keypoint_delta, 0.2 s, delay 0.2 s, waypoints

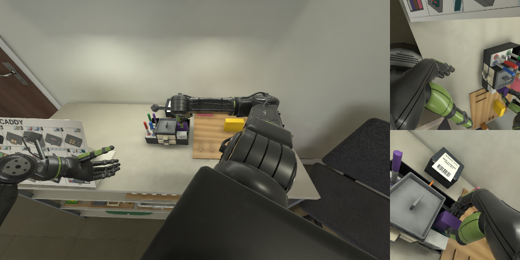R -64 503 515, 2 100 1, 3 -1 100, 21, tips 16 28 124, 24 64 126, 6 64 126, -10 42 58, -22 41 53. L -299 437 274, 83 20 52, 28 -96 -8, 96, tips 15 12 123, 21 -106 124, 4 -106 125, -13 -107 122, -28 -104 102. Base. Head -58 47. Camera 620, 0 73 68, 100 0 0

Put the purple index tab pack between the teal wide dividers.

R501523502500499515500500483t500507499i499496499m500497499r500500500l500500499 L500501500t500500500i500500500m500500500 B500500500 E502500
